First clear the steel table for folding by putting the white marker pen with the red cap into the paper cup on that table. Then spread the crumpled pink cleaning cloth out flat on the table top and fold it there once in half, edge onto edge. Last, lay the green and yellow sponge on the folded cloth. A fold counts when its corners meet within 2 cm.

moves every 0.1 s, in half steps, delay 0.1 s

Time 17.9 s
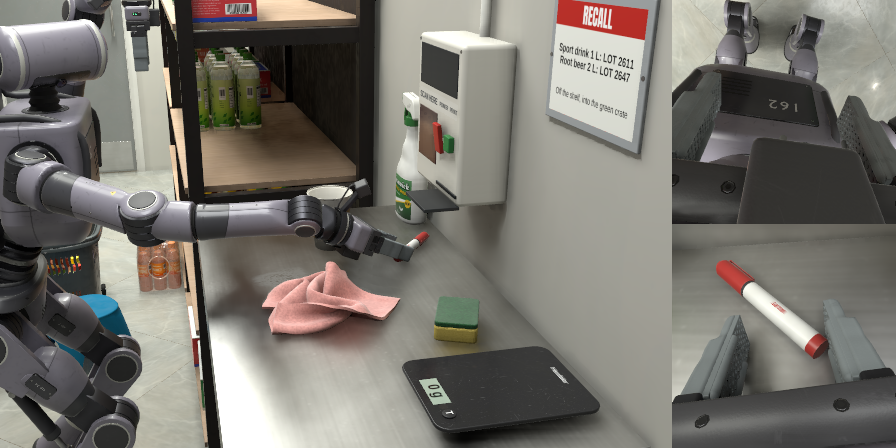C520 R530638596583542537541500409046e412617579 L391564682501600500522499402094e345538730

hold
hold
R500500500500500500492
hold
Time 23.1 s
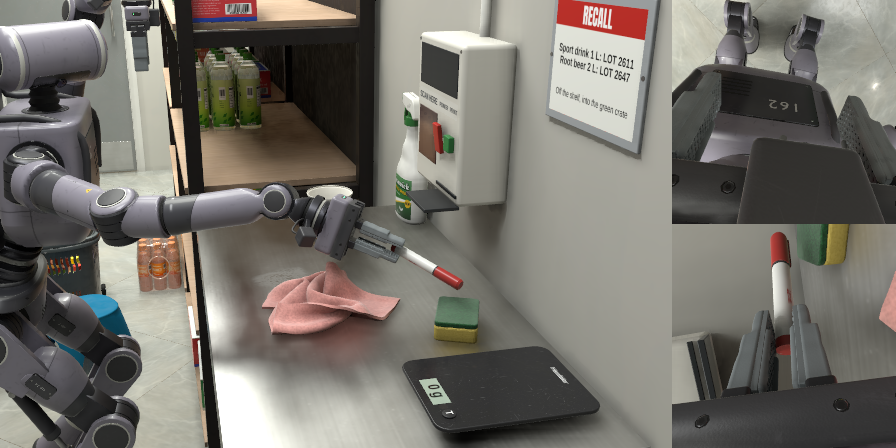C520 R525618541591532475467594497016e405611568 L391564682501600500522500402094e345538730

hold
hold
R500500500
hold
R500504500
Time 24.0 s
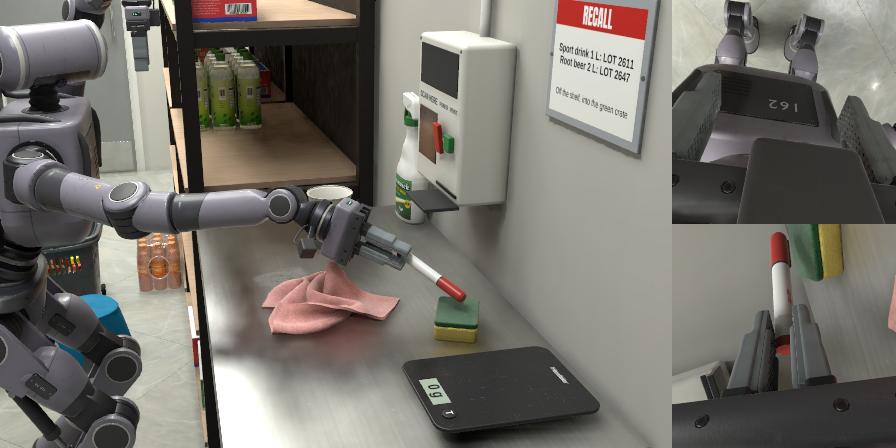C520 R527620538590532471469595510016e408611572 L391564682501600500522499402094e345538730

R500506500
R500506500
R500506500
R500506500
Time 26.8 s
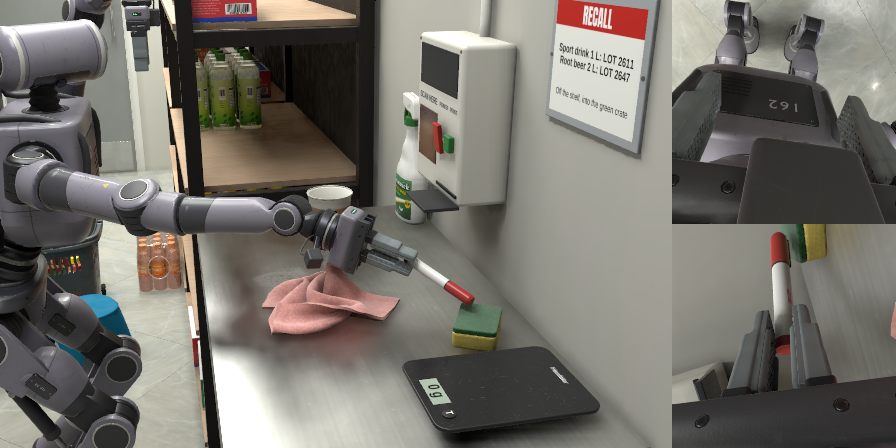C520 R530622538592527471474596509016e411611577 L391564682501600500522499402094e345538730

hold
R493508499
R483516498500498500500
R471512496501498501500
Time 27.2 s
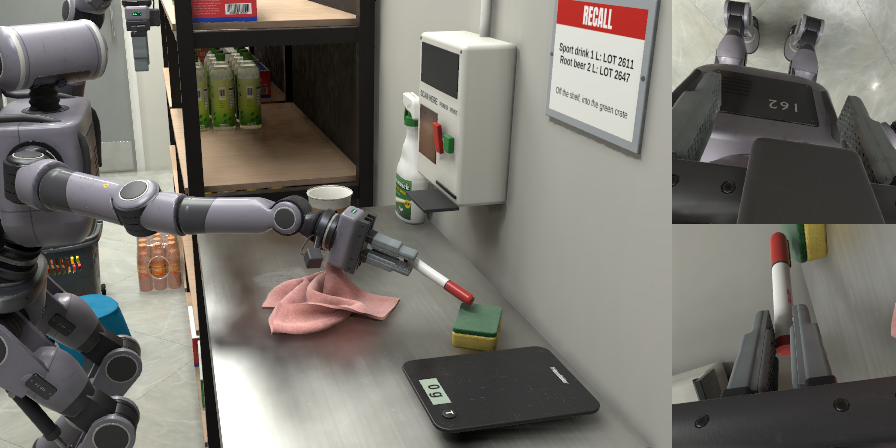C520 R529623538591527470474596508016e408613572 L391564682501600500522499402094e345538730

R463504497502498504500
R459498495
R460496497502498504500
R474498499
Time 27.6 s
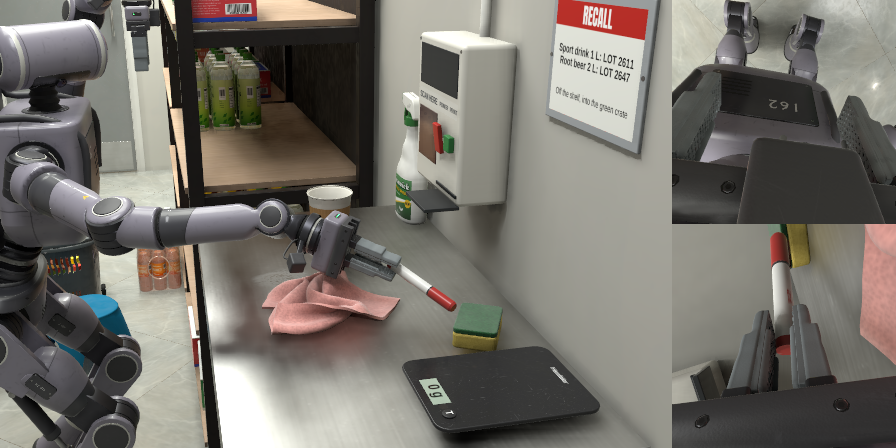C520 R521624537591530472472595509016e398616561 L391564682501600500522499402094e345538730

hold
hold
hold
R505486510
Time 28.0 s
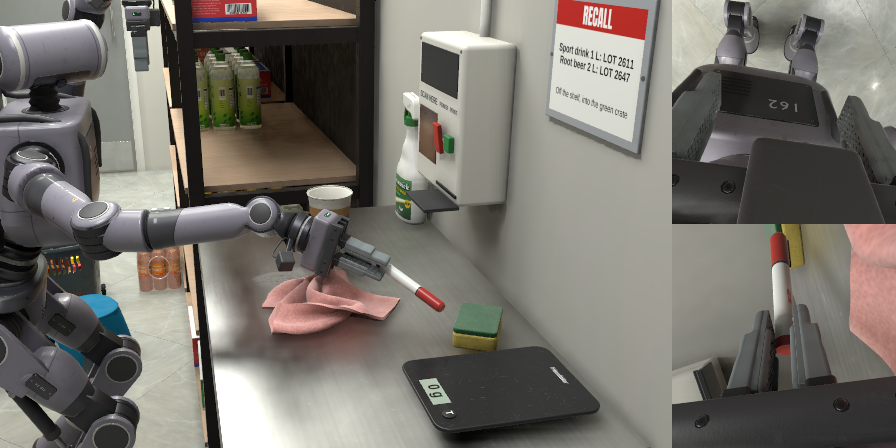C520 R519624537591531472470595509016e397616560 L391564682501600500522499402094e345538730

R513476519
R526484525
R537496527499498499500
R544502528
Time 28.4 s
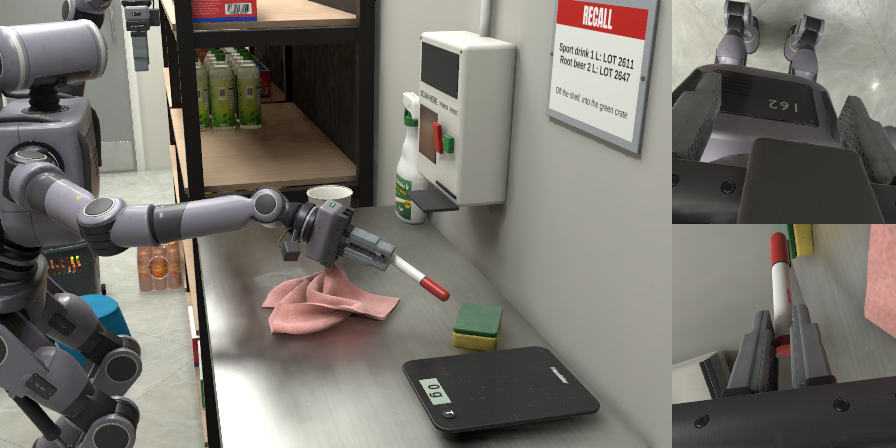C520 R521620540591531472470595509016e401614563 L390564682501600500522499402094e345538730

R544504526499498499500
R534510519
R520520510
R511526502
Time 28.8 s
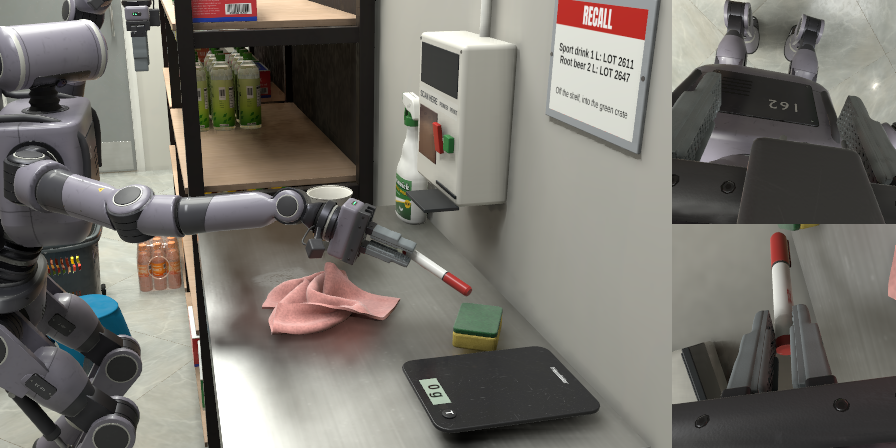C520 R530622546592530474471595508016e410613574 L391564682501600500522500402094e345538730

R506528500
R503518500
hold
hold
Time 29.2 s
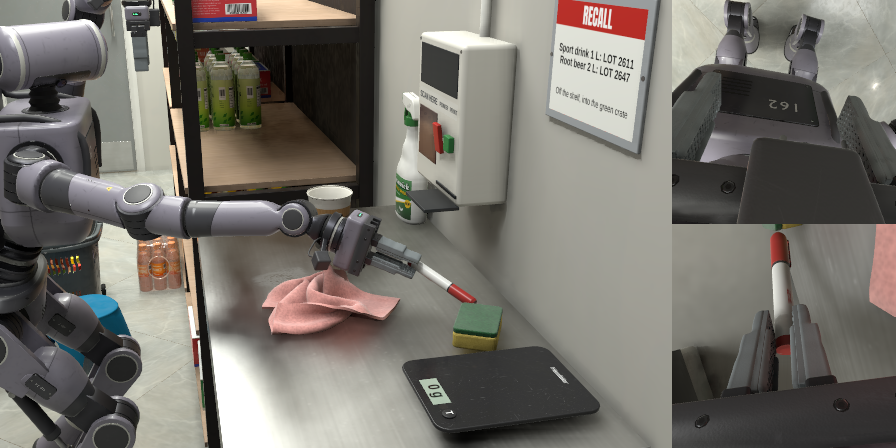C520 R532627546592530473471595508016e412614579 L391564682501600500522500402094e345538730

hold
R498500490
R495500482501500499500
R492500482
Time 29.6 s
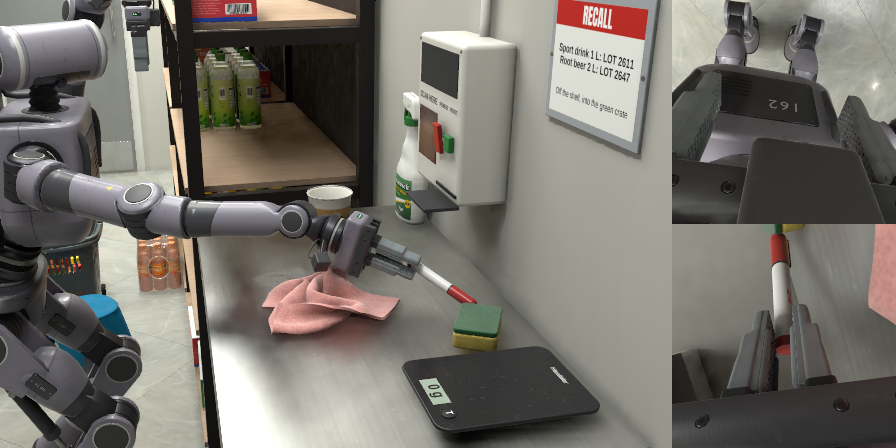C520 R532627545592530473471595508016e412613579 L391564682501600500522499402094e345538730

R489498482500500503500
R489494485502500507500
R488490487503500508500
R486492485502500510500
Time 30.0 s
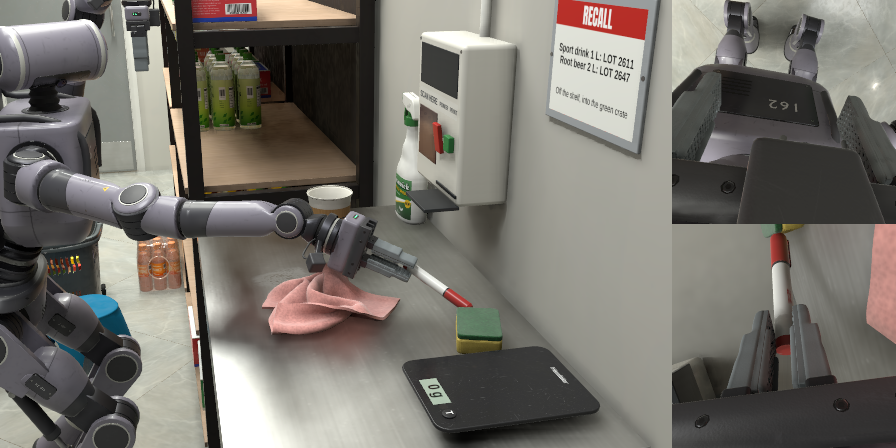C520 R530626541591533474469595509016e411613576 L391564682501600500522499402094e345538730

R486494485502500510500
R488494487503500508500
R488494487502500507500
R493496493
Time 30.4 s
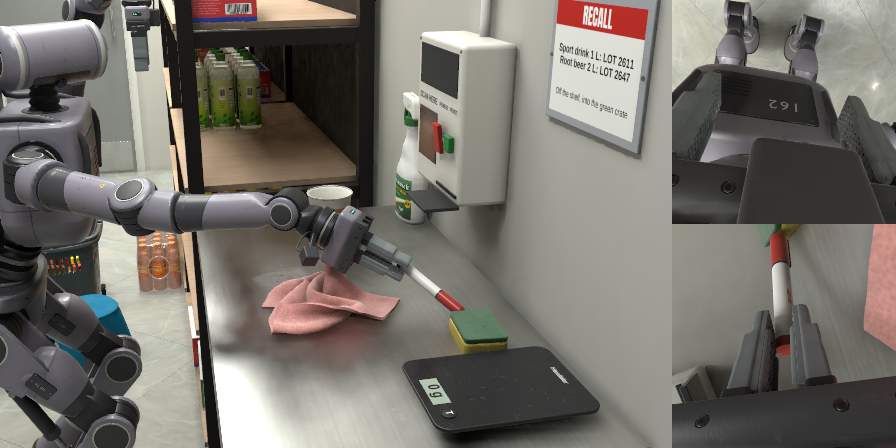C520 R527624538589539475462592511016e410610575 L391564682501600500522499402094e345538730

R499498499
hold
hold
R493498493501500501500
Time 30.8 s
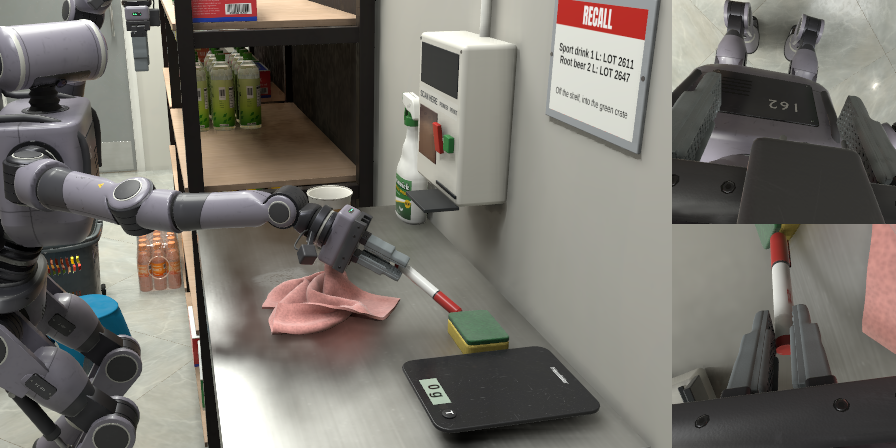C520 R526624537588540475461592511016e410610574 L391564682501600500522499402094e345538730

R487498488
R484496488502500504500
R483496493502498507500
R481496494
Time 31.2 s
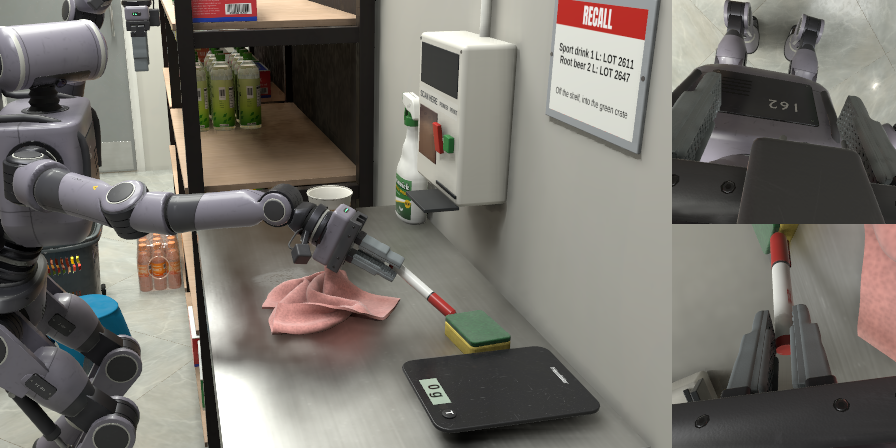C520 R523623535587543475459590512016e408610571 L391564682501600500522500402094e345538730

R481498494
R480500493
R478500494
R480500496
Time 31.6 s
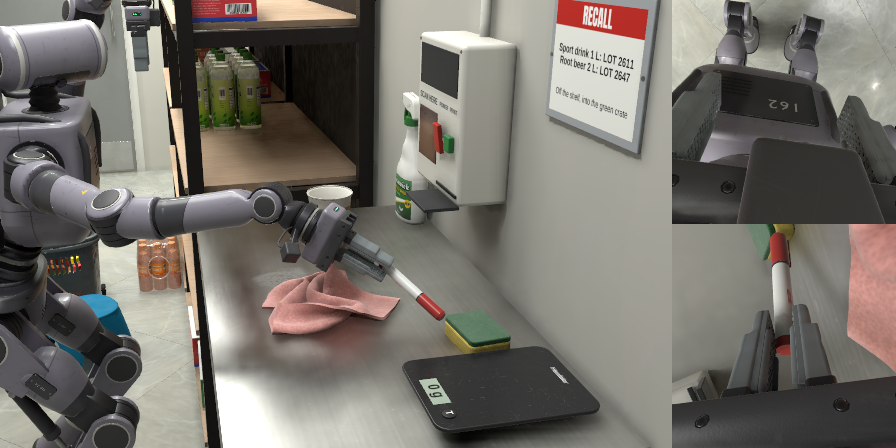C520 R519623534587544476458590512016e403612565 L391564682501600500522499402094e345538730

R483500495
R488500495
hold
hold
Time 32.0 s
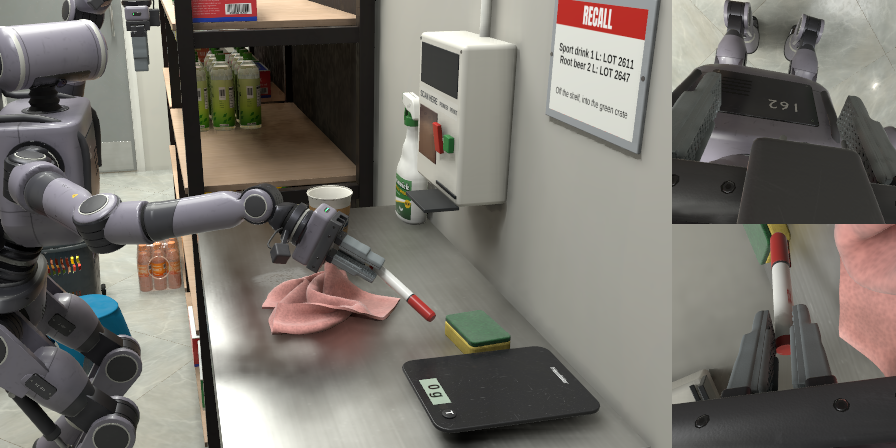C520 R515623533587544476458590512016e399613561 L391564682501600500522499402094e345538730

hold
R506502511500502500500
R513504522
R524504521
R532502512
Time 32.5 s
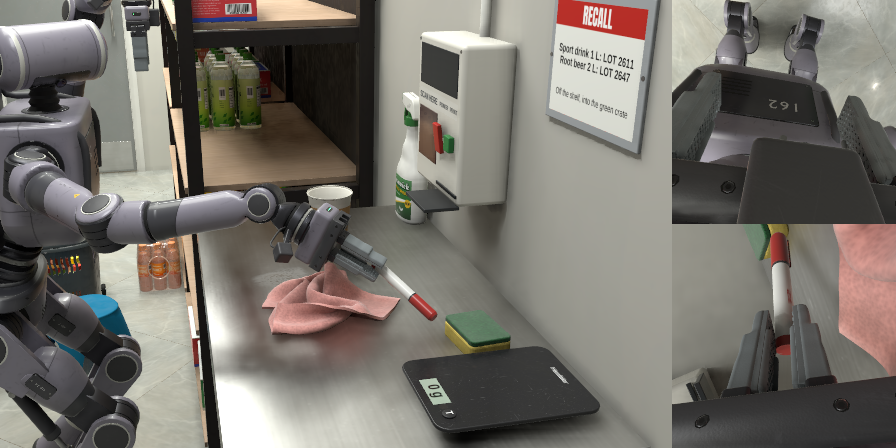C520 R517623536586544476458590512016e400613562 L391564682501600500522499402094e345538730

R533502505499500499500
R526504501
R514504493499500499500
R505502486498500496500
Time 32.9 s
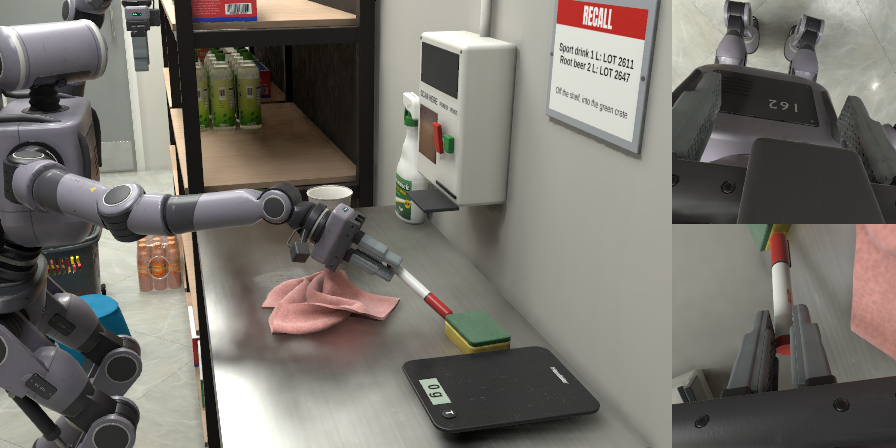C520 R523624537587543475458590512016e407611571 L391564682501600500522500402094e345538730

R498500485
R492500488500500500500
R488498489500500503500
R485496492502500504500
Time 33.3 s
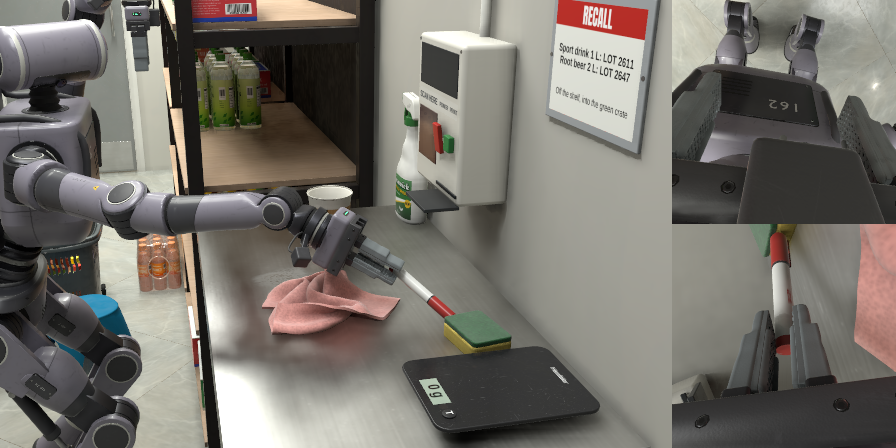C520 R523624534587542475459591511016e407611570 L391564682501600500522499402094e345538730

R484498494
R484500494
R490500496
hold
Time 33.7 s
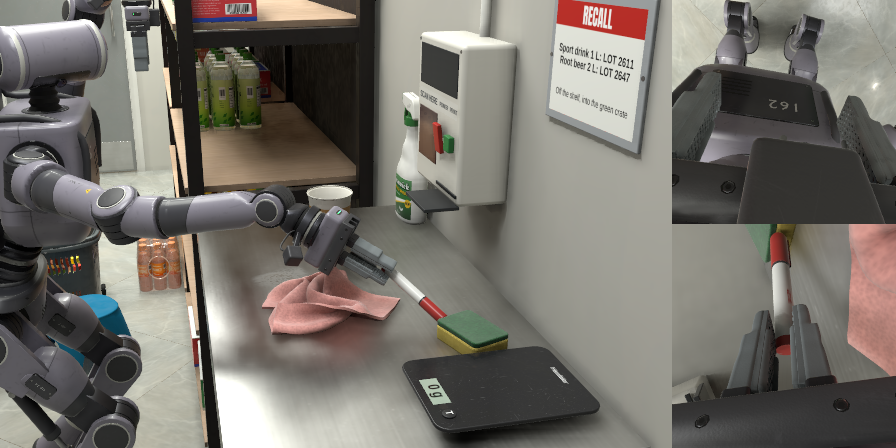C520 R520624533587544475458590512016e404612567 L391564682501600500522499402094e345538730

hold
hold
R493500496
R484500494
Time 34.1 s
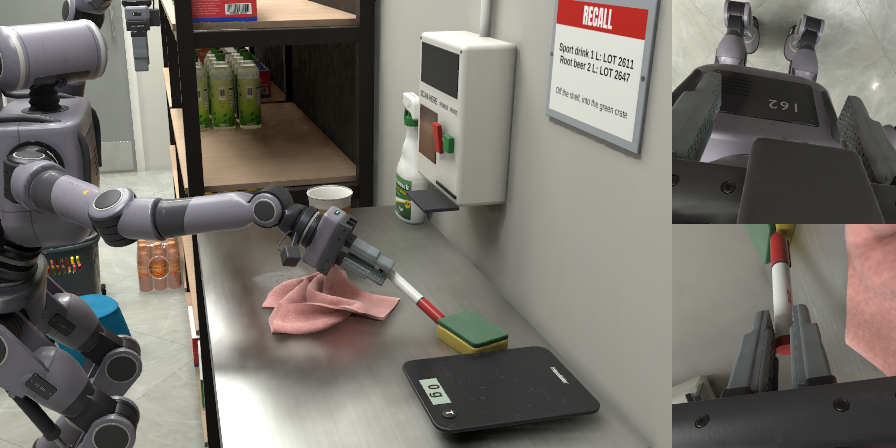C520 R520624533587544476458590512016e404612566 L391564682501600500522499402094e345538730

R481500491
R481500491
R483498495e477496477
R486496498
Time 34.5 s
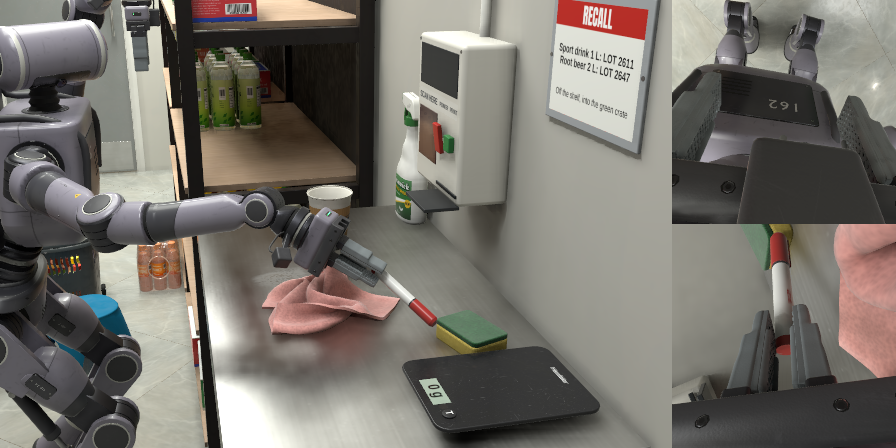C520 R516624531587544475458590512016e399613561 L391564682501600500522499402094e345538730

R489490506
R492484515499500499500
R505474518498500496500
R518472513498500493500
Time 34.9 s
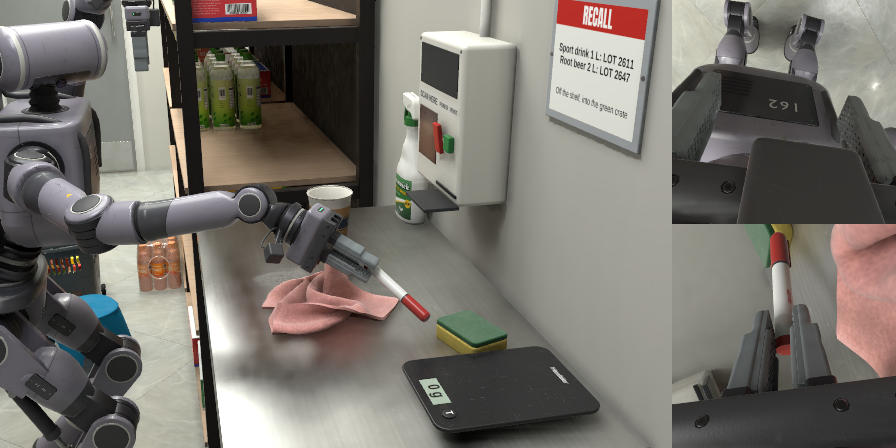C520 R513622532587543475458590512016e396612558 L391564682501600500522500402094e345538729

R533484505498500490500
R542500497496500489500
R546508493496500489500
R542510492496500489500
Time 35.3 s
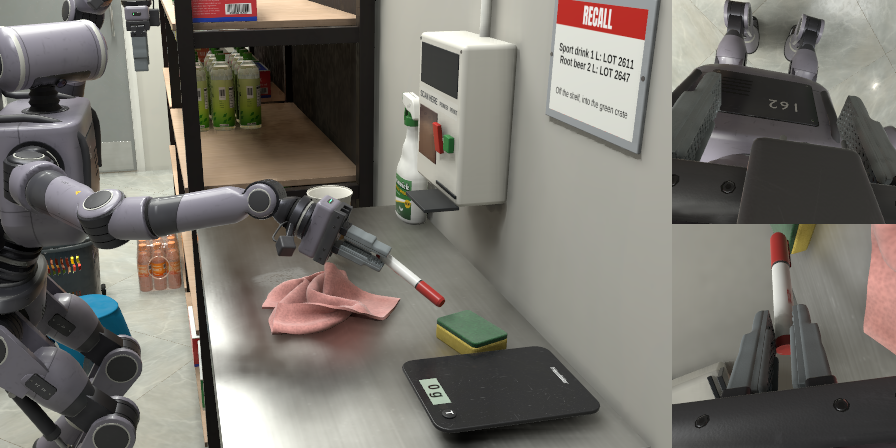C520 R520619534589537475464593510016e401611563 L391564682501600500522500402094e345538729

R525508496
R508502497
hold
hold
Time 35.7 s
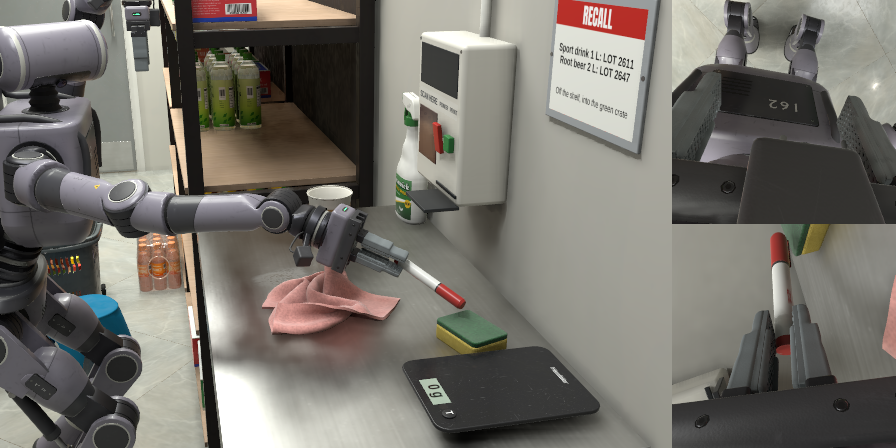C520 R526620532591532474469595509016e408610572 L391564682501600500522500402094e345538729

R509506508498502493500
R515514513496504489500
R518518516496504489500
R516516515496502489500
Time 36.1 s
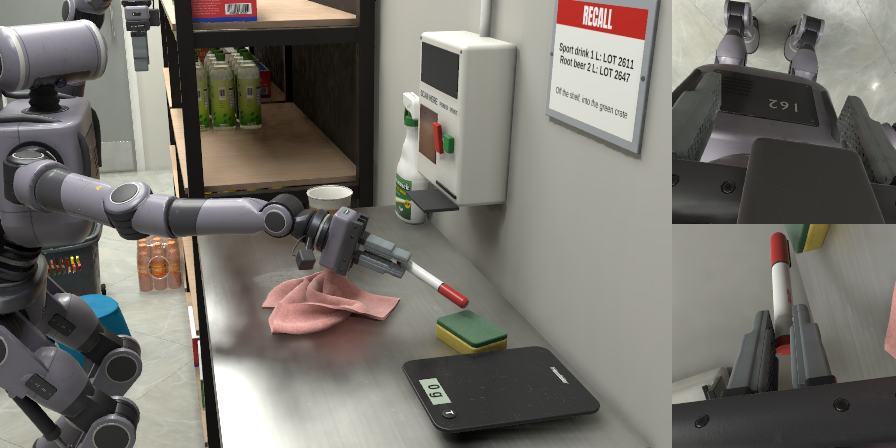C520 R527621534592528472473596508016e409612573 L391564682501600500522499402094e345538729

R512516511497502492500
R507516507498502496500
R504518504
R500518500
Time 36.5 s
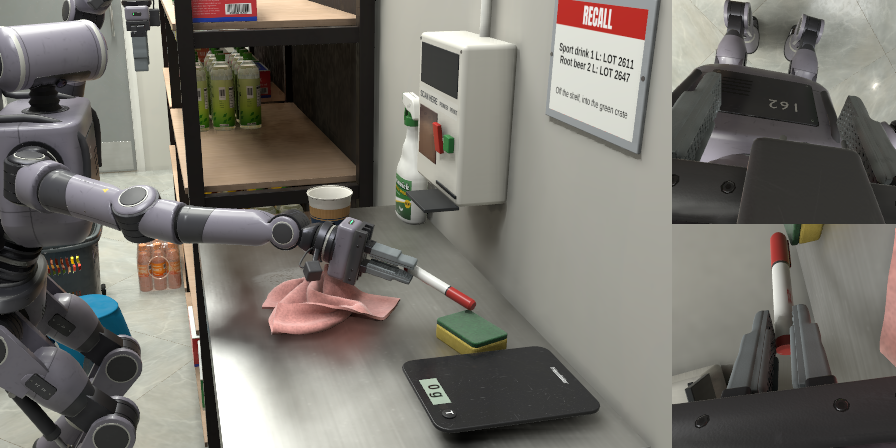C520 R530625536593522470479598506016e411614576 L391564682501600500522499402094e345538729

R499516499501500501500
R497510497502500504500
R493500496502500510500
R488492492504500514500
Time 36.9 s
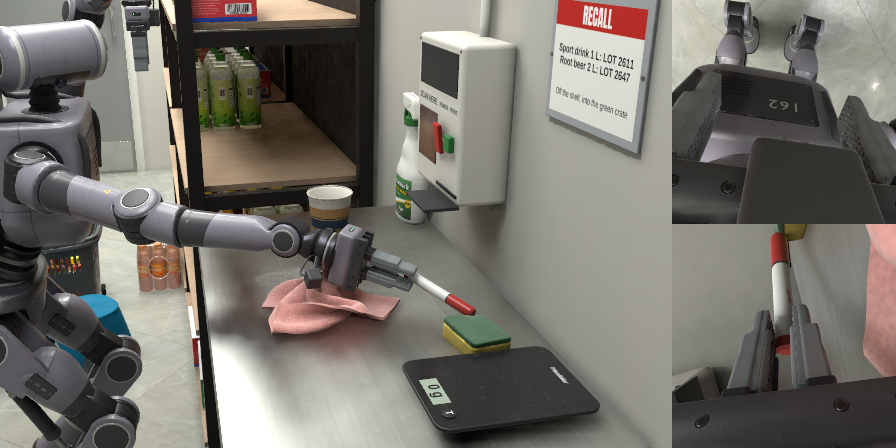C520 R530628536593523471478597507016e411615577 L391564682501600500522499402094e345538729

R488488492505500512500
R488488495505500512500
R486488495504500514500
R484490494504500514500
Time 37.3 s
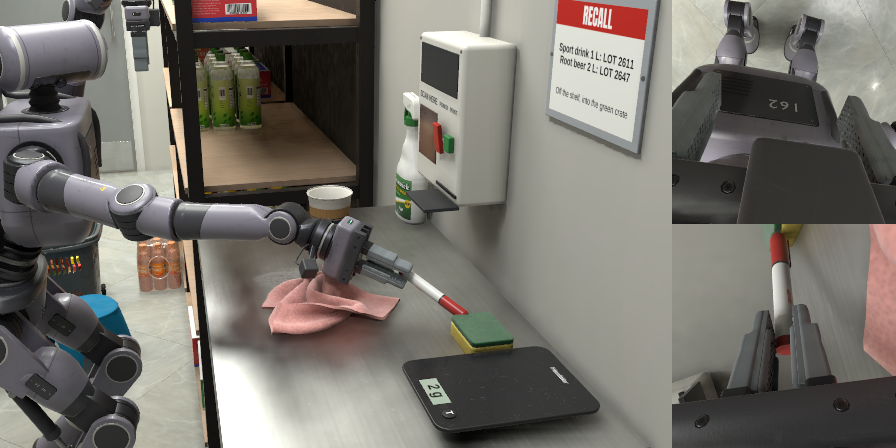C520 R527625535590534472468594510016e409611574 L391564682501600500522499402094e345538729

R484490494504500511500
R486490495504500511500
hold
R499498499
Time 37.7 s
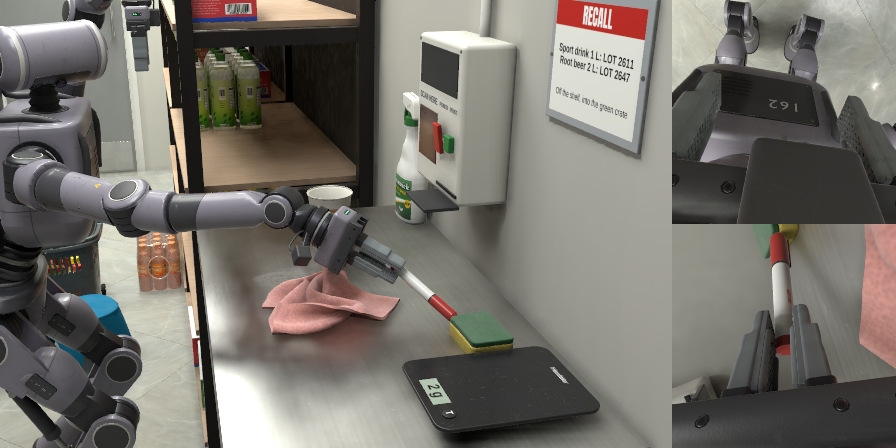C520 R524624534587542473460591512016e408609572 L391564682501600500522500402094e345538729

R500500500
hold
hold
R502504510501498501500
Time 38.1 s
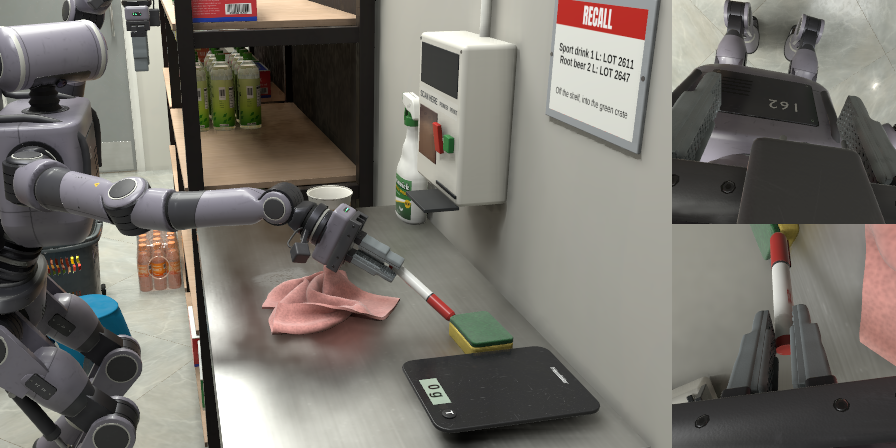C520 R523623534586543473459591512016e408609572 L391564682501600500522500402094e345538729

R505510518500498500500
R513514519498498493500
R519518512496500486500
R519516503496500486500
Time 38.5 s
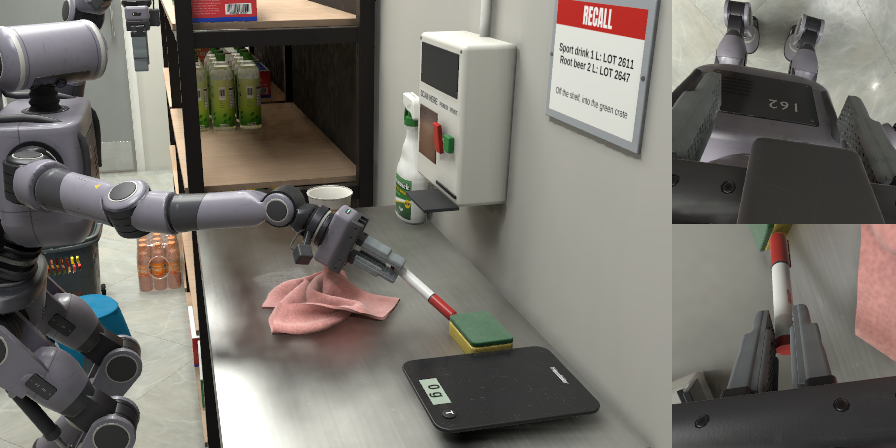C520 R525625537587541474461591512016e408611572 L391564682501600500522499402094e345538729

R513512498496500489500
R505510494498500490500
R499508489497500492500
R498504487
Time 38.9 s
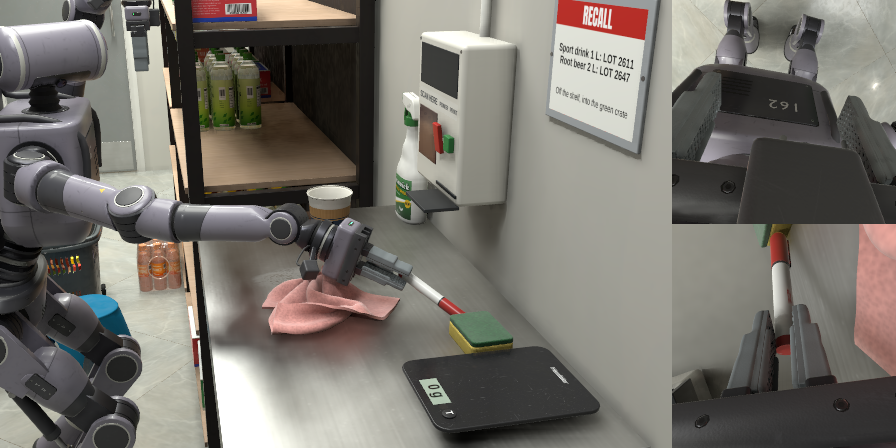C520 R528628537591532473469595510016e409614574 L391564682501600500522499402094e345538729

R495498490500500503500
R494492495503500508500
R491490495504500511500
R487490497504500511500
